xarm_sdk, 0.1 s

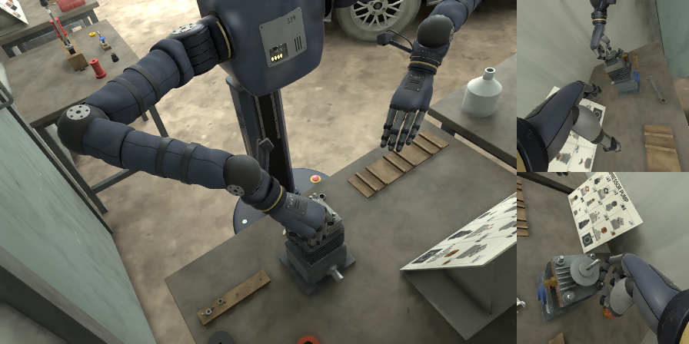R 524 -234 204, 0 0 -100, 71 71 0, 0, tips 10 36 106, 24 57 109, 7 45 70, -10 41 62, -21 41 56. L 440 76 248, 3 -19 -98, -47 87 -18, 96, tips 15 14 122, 21 -109 123, 4 -109 124, -13 -109 121, -28 -107 100. Base. Camera 896 -456 894, -63 25 -74, 52 84 -16
right.set_servo_cartesian([524.1, -234.0, 204.3, 179.8, 0.0, 135.0])
right.set_gripper_position(0)
right.move_thumb(9.9, 36.2, 106.1)
right.move_index(23.6, 57.0, 109.1)
right.move_middle(6.5, 44.6, 69.8)
right.move_ring(-9.8, 41.3, 62.2)
right.move_little(-21.3, 40.8, 56.1)
left.set_servo_cartesian([439.7, 75.6, 247.7, -169.6, -3.2, -152.3])
left.set_gripper_position(850)
left.move_thumb(15.3, 14.4, 121.7)
left.move_index(21.3, -108.5, 123.1)
left.move_middle(3.7, -108.9, 123.9)
left.move_ring(-12.8, -109.4, 120.8)
left.move_little(-27.9, -106.8, 100.0)
base.move(0.0, 0.0, 0.0)

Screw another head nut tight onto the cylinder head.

right.set_servo_cartesian([523.9, -234.3, 203.3, 179.8, -0.1, 134.9])
right.move_thumb(10.9, 34.2, 106.1)
right.move_index(24.6, 58.0, 108.1)
right.move_middle(6.5, 44.6, 69.4)
right.move_ring(-9.9, 41.4, 61.7)
right.move_little(-20.9, 40.8, 55.6)
left.set_servo_cartesian([439.9, 75.3, 247.6, -169.6, -3.2, -152.3])
left.move_thumb(15.4, 14.5, 121.7)
left.move_ring(-12.8, -109.6, 120.7)
left.move_little(-28.1, -107.2, 99.4)
